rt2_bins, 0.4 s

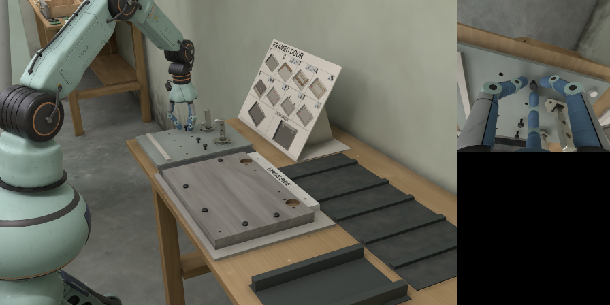R 456 327 20, 0 -1 -100, 97 -26 0, 25, tips 0 -20 147, 18 10 146, -18 10 147. Base. Camera -71 -1340 699, 34 84 -41, 92 -40 -5

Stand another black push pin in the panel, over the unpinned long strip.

0 127 128 128 128 128 128 237 128 135 128 123 124 128 134 125 128 128 128 128
